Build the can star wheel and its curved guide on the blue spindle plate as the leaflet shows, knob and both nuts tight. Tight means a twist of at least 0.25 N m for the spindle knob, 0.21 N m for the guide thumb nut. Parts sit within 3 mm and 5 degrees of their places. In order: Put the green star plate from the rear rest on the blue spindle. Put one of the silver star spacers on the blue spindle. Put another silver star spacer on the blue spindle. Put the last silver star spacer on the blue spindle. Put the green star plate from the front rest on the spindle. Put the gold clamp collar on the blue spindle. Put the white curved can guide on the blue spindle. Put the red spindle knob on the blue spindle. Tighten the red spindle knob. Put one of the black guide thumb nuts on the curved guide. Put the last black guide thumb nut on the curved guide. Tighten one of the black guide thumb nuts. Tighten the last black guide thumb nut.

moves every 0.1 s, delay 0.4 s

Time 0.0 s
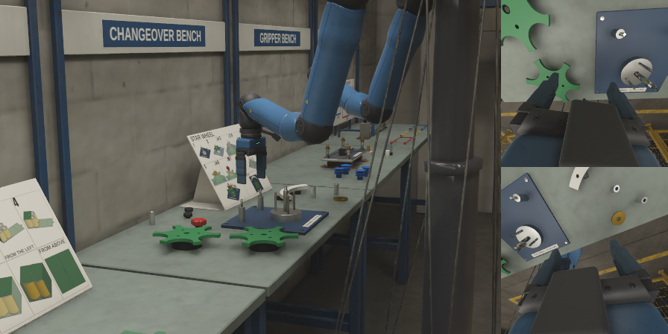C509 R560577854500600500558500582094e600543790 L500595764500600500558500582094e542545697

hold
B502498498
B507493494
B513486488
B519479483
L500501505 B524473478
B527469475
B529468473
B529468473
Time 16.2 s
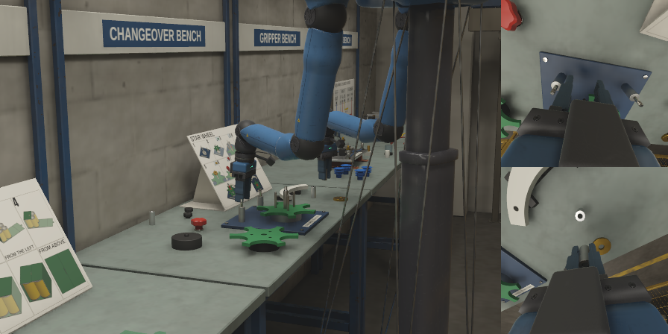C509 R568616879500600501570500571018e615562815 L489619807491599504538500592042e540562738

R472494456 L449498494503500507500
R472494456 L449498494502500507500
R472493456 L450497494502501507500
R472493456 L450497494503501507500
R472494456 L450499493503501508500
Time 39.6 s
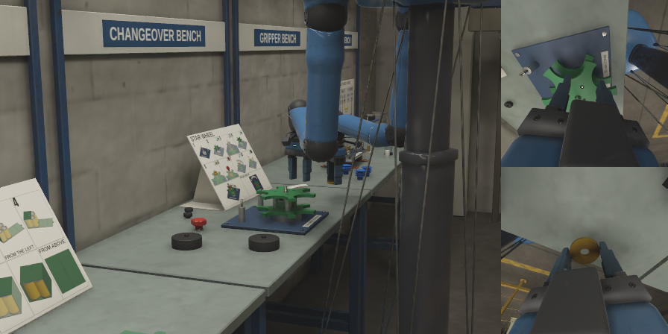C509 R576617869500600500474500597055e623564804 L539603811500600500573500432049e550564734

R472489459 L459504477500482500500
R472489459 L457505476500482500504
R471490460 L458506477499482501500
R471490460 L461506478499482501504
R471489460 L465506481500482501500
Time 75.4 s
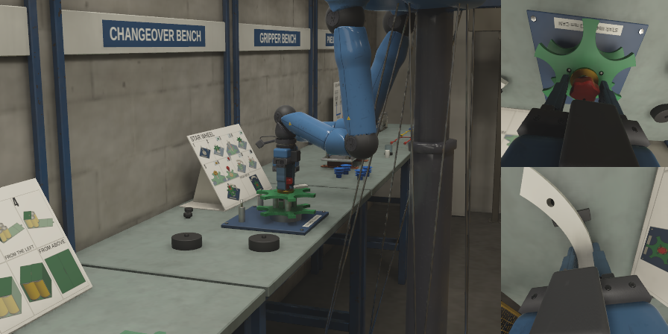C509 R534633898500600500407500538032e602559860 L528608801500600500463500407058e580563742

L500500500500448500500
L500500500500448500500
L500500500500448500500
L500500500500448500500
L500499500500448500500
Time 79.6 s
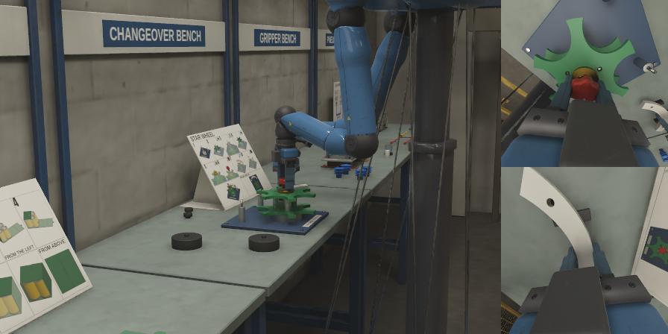C509 R534633898500600500407500538032e602559860 L529608801500600500468500595046e580563742

L499500502500552500500
L499500502500552500500
L499500502500552500500
L500500502500552500500
L500500502500552500500
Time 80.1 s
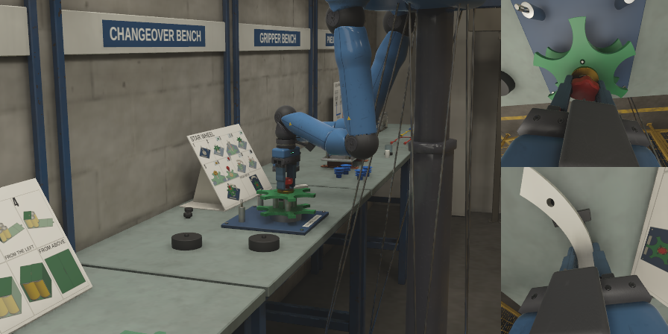C509 R534633898500600500407500538032e602559860 L528608801500600500570500571046e580563742

L500500502500552500500
L500500502500552500500
L501500502500552500500
L501500502500552500500
L501500502500553500500
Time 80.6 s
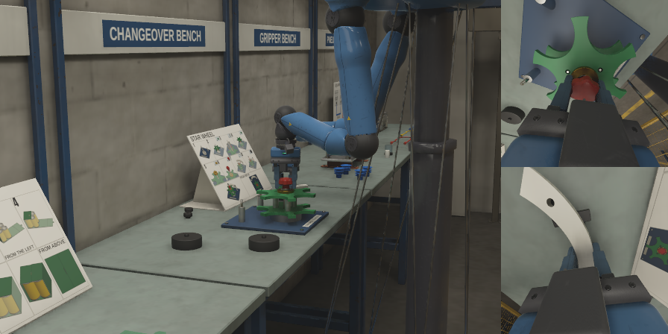C509 R534633898500600500407500538032e602559860 L528608801500600500598500479046e581563742

L501500502499553500500
L501500501499552500500
L501500501500552500500
L501500501500552500500
L501500501499540500500
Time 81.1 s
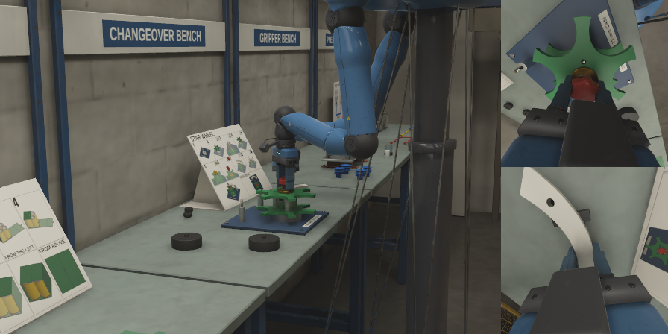C509 R534633898500600500407500538032e602559860 L528608801500600500534500406046e580563742

L501500500499519500500
hold
hold
L501499500500500500512
hold
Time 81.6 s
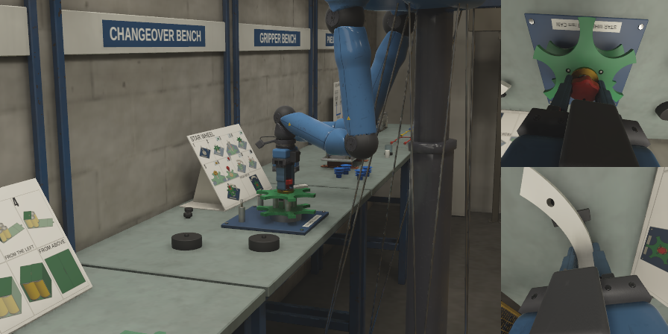C509 R534633898500600500407500538032e602559860 L528608801500600500445500416046e580563742

hold
hold
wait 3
L501500500
L500500500500496500500
L500500500500477500500
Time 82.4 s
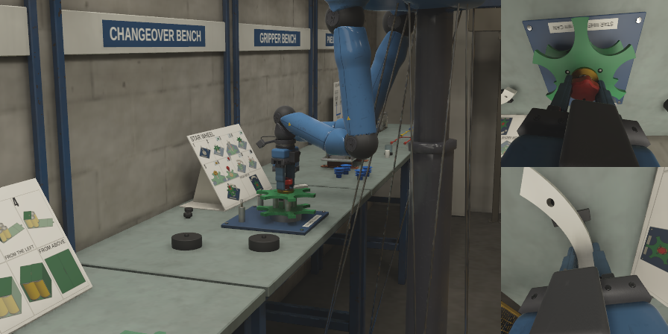C509 R534633898500600500407500538032e602559860 L528608801500600500441500419048e580563742

L500500500500458500500
L500500500500450500500
L500500500500448500500
L500500500500448500500
L500500500500448500500
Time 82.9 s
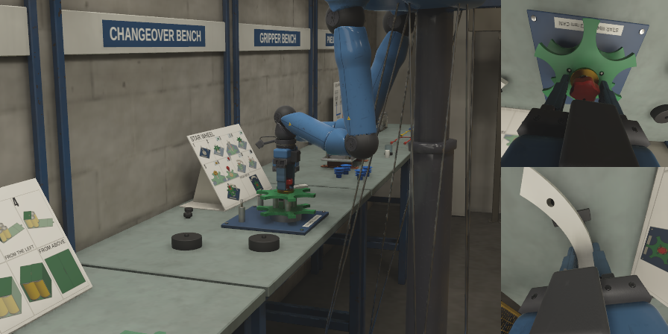C509 R534633898500600500407500538032e602559860 L528608801500600500455500411058e580563742

L500499500500448500500
L500499500500448500500
L500500500500448500500
L500500500500448500500
L500500500500448500500
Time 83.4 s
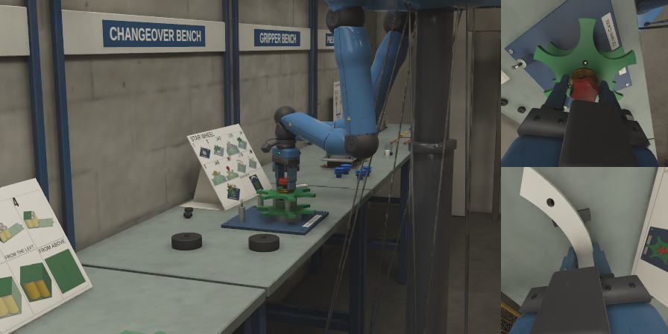C509 R534633898500600500407500538032e602559860 L528608801500600500558500419058e580563742

L500500500500448500500
L500500500500448499500
L500499500500448500500
L500499500500448500500
L500500500500448500500
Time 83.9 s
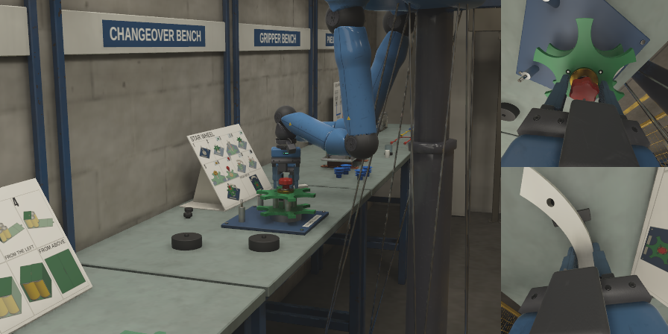C509 R534633898500600500407500538032e602559860 L528608801499600500600501506058e580563742

L500500500500448500500
L500500500500448500500
L500500500500448500500
L500500500500448500500
L501500500500448500500
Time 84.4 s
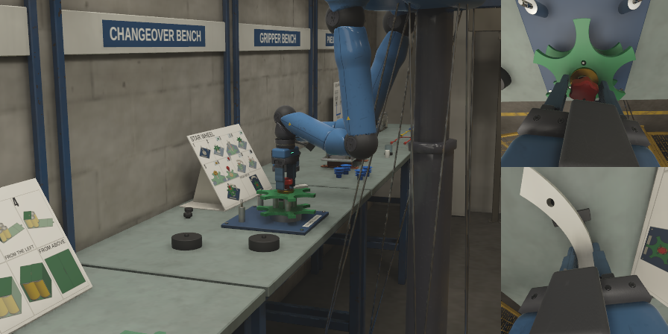C509 R534633898500600500407500538032e602559860 L528608801500600500548500588058e580563742

L501500500500448500500
L500499500500449500500
L500499500500449501500
L500500500500448501500
L500500500500451500500
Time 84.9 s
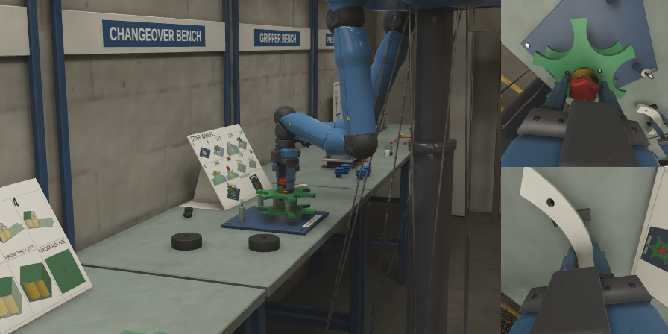C509 R534633898500600500407500538032e602559860 L528608801500600499460501592058e580563742

L500500500501470500500
L500500500500490500500
L500500500500499500500
hold
L500500500500500500460
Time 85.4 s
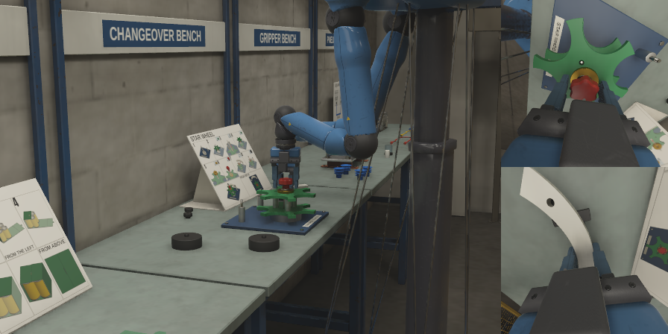C509 R534633898500600500407500538032e602559860 L528608801500600499402500518058e580563742

L500499500500500500460
L500499500500500500460
L500500500500500500460
L500500500500500500490
L500500500500500500490
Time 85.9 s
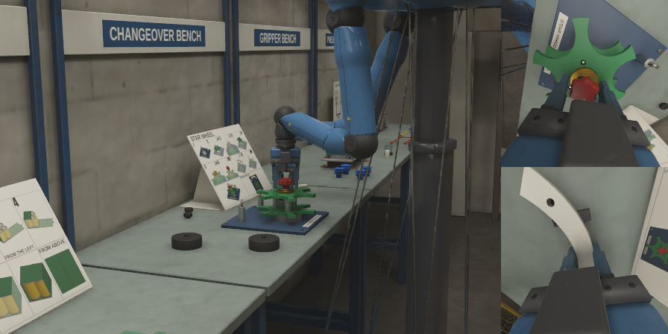C509 R534633898500600500407500538032e602559860 L528608801500600500400500509058e580563742

L500500500500504500490
L500500500500522500500
L500500500500541500500
L500500500500548500500
L500500500500549500500
L500500500500550500500
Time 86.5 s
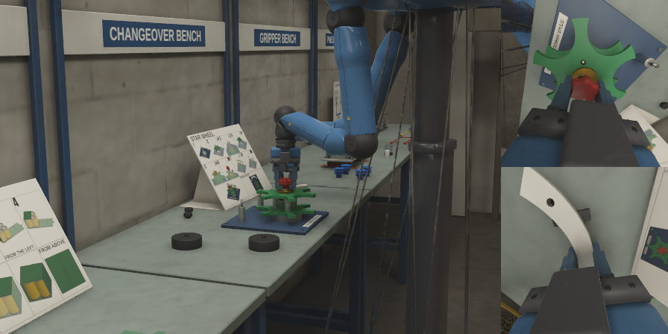C509 R534633898500600500407500538032e602559860 L528608801500600500401500512046e580563742

L499500500500550500500
L499500500500550500500
L499500501500550500500
L499500501500550500500
L499500501500550500500
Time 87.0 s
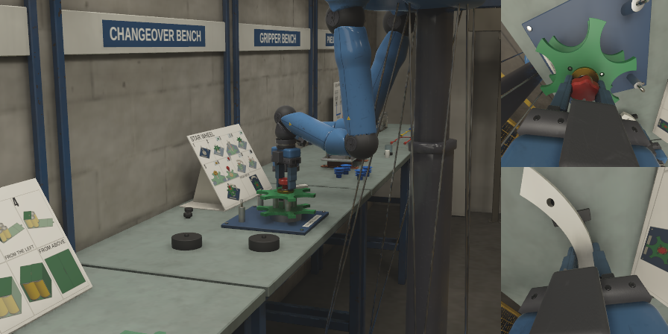C509 R534633898500600500407500538032e602559860 L528608801500600500438500579046e580563742

L499500501500550500500
L499500501500550500500
L499500501500550500500
L499500502500550500500
L499500502500551500500
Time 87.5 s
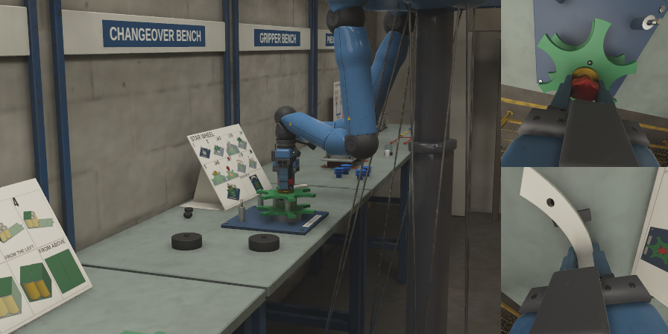C509 R534633898500600500407500538032e602559860 L529608801500600500539500592046e580563742

L500500502500551500500
L500500502500550500500
L500500502500550500500
L500500502500550500500
L500500502500550500500
